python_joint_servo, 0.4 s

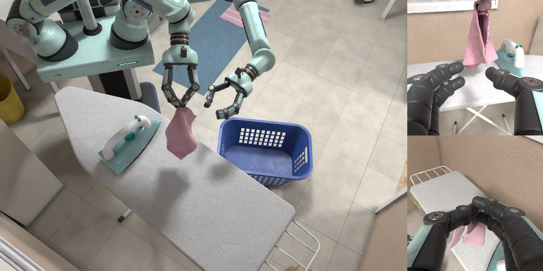R joints -75 71 -42 52 -45 68 140, 657 299 1190, 81 -17 -56, -13 -99 11, 0, tips 0 -5 176, 15 4 177, -15 13 178. L joints 86 60 71 89 -9 67 -32, 607 428 1047, 52 -83 -18, -85 -53 0, 38, tips 0 30 176, 15 -30 178, -15 -30 178. Torso joints 529. Camera 1287 215 2030, -50 13 -86, 24 97 1
right.servo_j([-1.304, 1.245, -0.736, 0.912, -0.789, 1.180, 2.441])
right.gripper.move(0.000)
right.move_thumb(0.000, -0.005, 0.176)
right.move_index(0.015, 0.004, 0.177)
right.move_middle(-0.015, 0.013, 0.178)
left.servo_j([1.497, 1.049, 1.241, 1.554, -0.159, 1.166, -0.555])
left.gripper.move(0.038)
left.move_thumb(0.000, 0.030, 0.176)
left.move_index(0.015, -0.030, 0.178)
left.move_middle(-0.015, -0.030, 0.178)
torso.move(0.529)

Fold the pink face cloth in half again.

right.servo_j([-1.304, 1.246, -0.736, 0.912, -0.789, 1.179, 2.442])
right.move_thumb(0.000, 0.013, 0.166)
right.move_index(0.015, -0.011, 0.170)
right.move_middle(-0.015, -0.003, 0.171)
left.servo_j([1.466, 0.899, 1.233, 1.724, -0.133, 0.950, -0.389])
left.gripper.move(0.036)
left.move_thumb(0.000, 0.030, 0.177)
left.move_index(0.015, -0.028, 0.179)
left.move_middle(-0.015, -0.029, 0.178)
